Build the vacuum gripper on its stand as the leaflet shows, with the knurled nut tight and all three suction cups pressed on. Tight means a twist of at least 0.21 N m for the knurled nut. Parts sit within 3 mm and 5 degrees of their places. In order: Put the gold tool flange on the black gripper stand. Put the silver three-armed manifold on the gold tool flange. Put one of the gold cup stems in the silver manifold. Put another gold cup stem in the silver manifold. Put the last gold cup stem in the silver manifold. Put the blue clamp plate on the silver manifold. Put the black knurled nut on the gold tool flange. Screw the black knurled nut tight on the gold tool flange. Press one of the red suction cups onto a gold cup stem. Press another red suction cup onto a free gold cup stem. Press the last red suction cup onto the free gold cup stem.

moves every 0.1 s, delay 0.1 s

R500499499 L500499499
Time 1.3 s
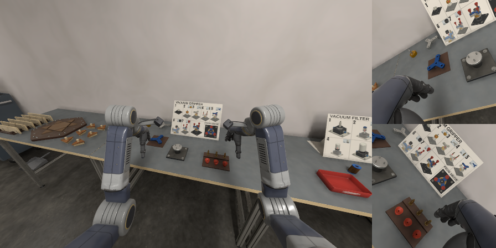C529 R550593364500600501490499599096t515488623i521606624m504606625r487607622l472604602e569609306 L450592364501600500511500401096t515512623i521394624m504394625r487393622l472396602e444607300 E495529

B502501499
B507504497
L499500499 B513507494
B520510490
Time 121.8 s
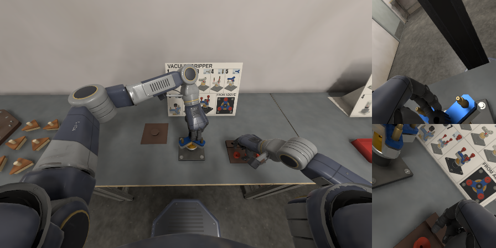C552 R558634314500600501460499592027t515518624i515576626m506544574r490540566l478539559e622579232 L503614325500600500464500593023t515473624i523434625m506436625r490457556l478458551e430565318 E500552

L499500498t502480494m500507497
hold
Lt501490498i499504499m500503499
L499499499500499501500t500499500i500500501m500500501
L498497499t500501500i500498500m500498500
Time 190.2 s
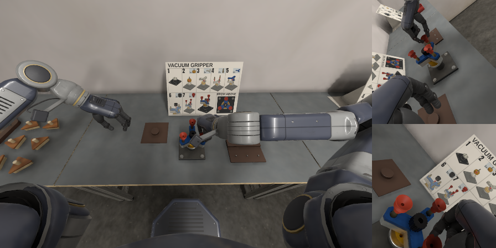C552 R515609320499600505461495592009t514530624i516563625m506545564r490543557l478541552e604554298 L431598322499600499401499490035t516478625i524428626m507428625r490460566l479461560e371561257 E500552

R502500498
R502498499
R501496499
Rt502509498i501492498
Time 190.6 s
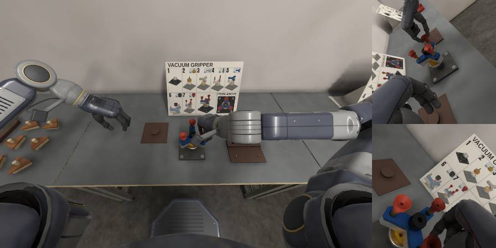C552 R515608320500600504461496592009t514530624i515564625m507544567r490542560l478540554e604553297 L431597321499600499401499490035t516478625i524428626m507428625r490460566l479461560e371561256 E500552

Rt501510498i501490497
R501498498t501510498i501489497r500500499
Rt501511497i502487496m500501499
Rt501512497i502486496r500500498l500500499
Rt501513496i502485495m500501498
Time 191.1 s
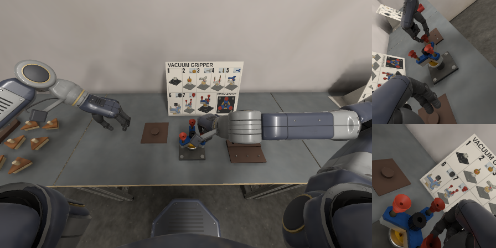C552 R515608319500600504461496592008t514531624i515564625m507544566r490542559l478540554e604553297 L431597321499600499401499490035t516478625i524428626m507428625r490460566l479461560e371561255 E500552

Rt501507498i501492498m500500499r500500499
R501500499t500499500i500501500m500499501r500500501l500500501
R500501499t500498500i500502500
R500500499t500497500i500503500e499497500
Rt500497500i500504500
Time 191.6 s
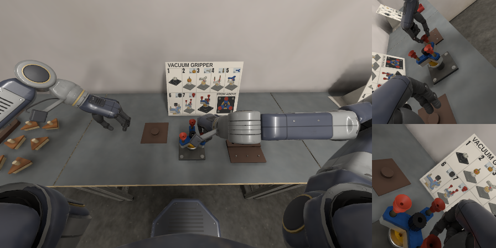C552 R515608320500600505461496592011t514529624i515566625m507544567r490542559l478540554e604553297 L431597321499600499401499490035t516478625i524428626m507428625r490460566l479461560e371561256 E500552

Rt501492500i500508500m500500502r500500502l501500501
Rt501491500i500508500m500499503l501499503
Ri500506500m499500505
R502497499i500503500m499500505r500500502l501499503
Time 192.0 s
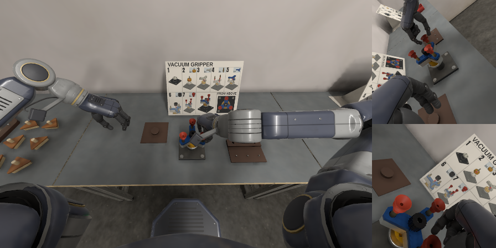C552 R515608320500600505461496592022t515521624i515574625m507543569r490542561l479540556e604551297 L431597321500600499401499490035t516478625i524428626m507428625r490460566l479461560e371561256 E500552

R504486499t500498500r500500502l500500502
R509476498r500500502l500500502
R524472496m500500501r500500502
R539473494499500500500e534496450
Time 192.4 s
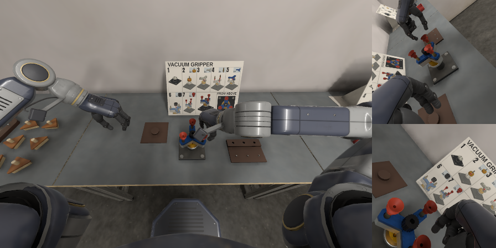C552 R518601319500600505461496592026t515518624i515576625m506543573r490542564l478539559e606549294 L431597321500600499401499490035t516478625i524428626m507428625r490460566l479461560e371561256 E500552

R546476493r500499501e535503440
R548479493498500500500r500499501
R548480494
R547480495r500499501
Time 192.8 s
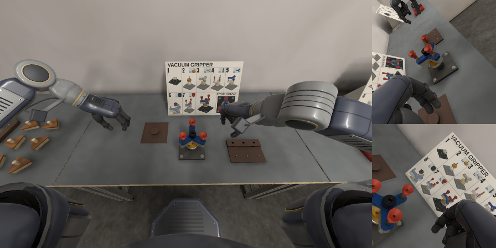C552 R538591317500600503461497592026t515518624i515576625m506543574r490541565l478539559e621551270 L431597321499600499401499490035t516478625i524428626m507428625r490460566l479461560e371561256 E500552

R543484494499500500500e508517452
R537489494498500500500
R528495495
R518500497
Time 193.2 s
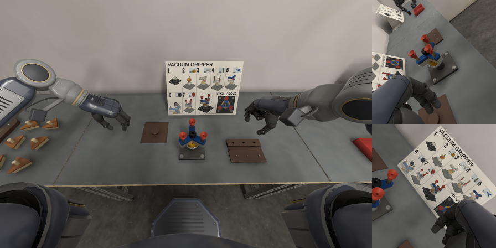C552 R555584315499600501461499592026t515518624i515576625m506543574r490540566l478539559e625559249 L431597322499600499401499490035t516478625i524428626m507428625r490460566l479461560e371561256 E500552

R509501498
hold
R500500499
hold
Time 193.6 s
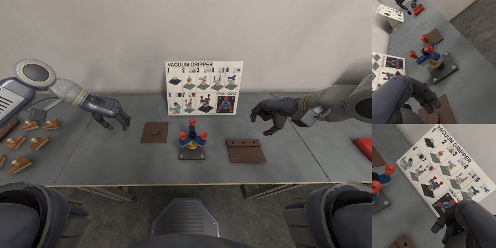C552 R559585315500600501461499592026t515518624i515576625m506543574r490540566l478539559e625562244 L431597322499600499401499490035t516478625i524428626m507428625r490460566l479461560e371561256 E500552

hold
hold
hold
hold
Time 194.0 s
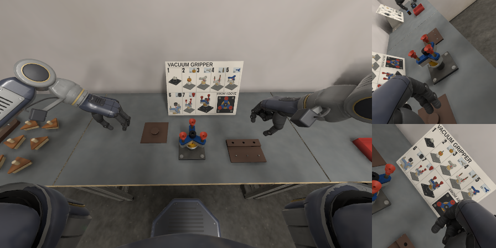C552 R559585315500600501461499592026t515518624i515576625m506543574r490540566l478539559e625562244 L431597322499600499401499490035t516478625i524428626m507428625r490460566l479461560e371561256 E500552

hold
hold
hold
hold
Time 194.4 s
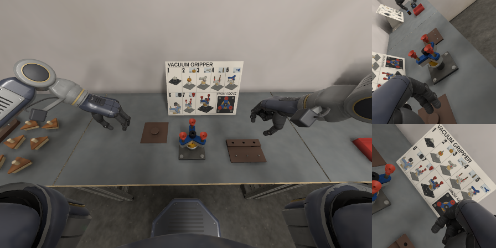C552 R559585315500600501461499592026t515518624i515576625m506543574r490540566l478539559e625562244 L431597322499600499401499490035t516478625i524428626m507428625r490460566l479461560e371561256 E500552

done
